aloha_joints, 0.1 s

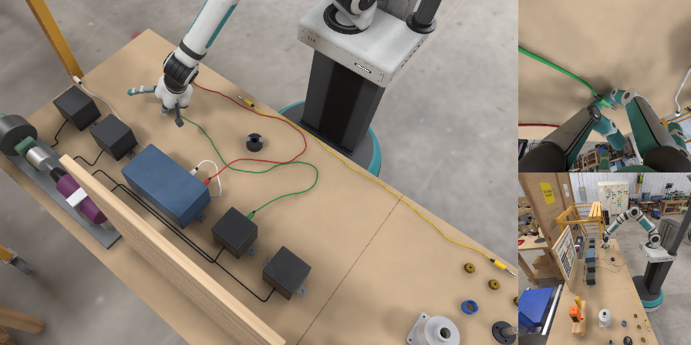R joints 19 37 100 -36 41 101, 572 -278 15, -2 -40 -92, -4 -91 40, 158, tips 0 28 98, 12 -2 145, 69 95 129, -69 95 130, -12 -3 145. Torso joints 673. Base. Camera 1014 408 1008, -38 -29 -88, -63 78 1
[0.331, 0.648, 1.754, -0.625, 0.718, 1.760, 1.00, 0.000, 0.028, 0.098, 0.012, -0.002, 0.145, 0.069, 0.095, 0.129, -0.069, 0.095, 0.130, -0.012, -0.003, 0.145, 0.673, 0.000, 0.000, 0.000]

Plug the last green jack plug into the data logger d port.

[0.332, 0.651, 1.753, -0.626, 0.717, 1.760, 1.00, 0.000, 0.028, 0.100, 0.006, -0.003, 0.142, 0.069, 0.095, 0.129, -0.069, 0.094, 0.129, -0.006, -0.003, 0.142, 0.673, 0.000, 0.000, 0.000]
